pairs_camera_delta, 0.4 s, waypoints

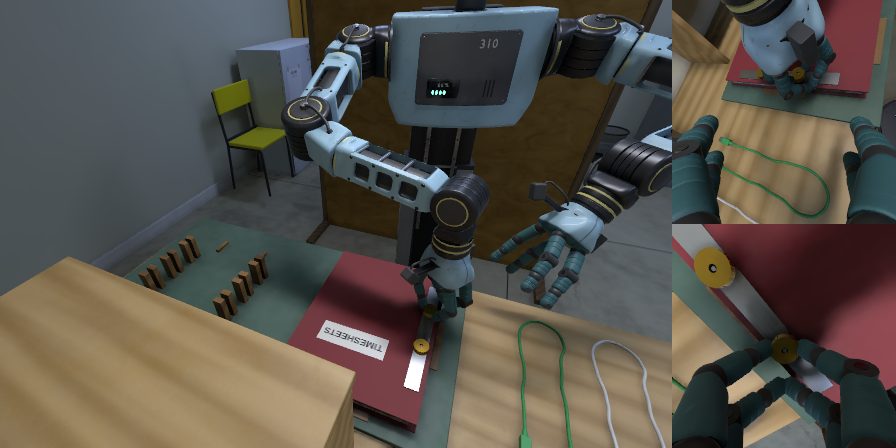R 188 148 587, 4 82 58, -48 -49 73, 17, tips 19 -16 131, 19 17 131, -19 5 127, -19 -4 127. L 300 83 521, -61 75 26, 14 -23 96, 112, tips 18 66 131, 19 -66 131, -19 -67 131, -19 66 131. Base. Camera 519, -5 -82 -57

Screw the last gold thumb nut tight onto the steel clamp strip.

R: position x=+1 y=+4 z=-6 rotation rx=+0.7 ry=+19.8 rz=+13.6 grip=-14 thumb thumb_x=+0 thumb_y=+32 thumb_z=-18 index index_x=+0 index_y=-43 index_z=-29 middle middle_x=+0 middle_y=-28 middle_z=-21 ring ring_x=+0 ring_y=+27 ring_z=-21 | L: position x=+0 y=+0 z=+0 rotation rx=-0.1 ry=+0.0 rz=-0.1 thumb thumb_x=+0 thumb_y=+0 thumb_z=+0 index index_x=+0 index_y=+0 index_z=+0 middle middle_x=+0 middle_y=+0 middle_z=+0 ring ring_x=+0 ring_y=+0 ring_z=+0 | base forward=+0 left=+0 turn_left=+0.0
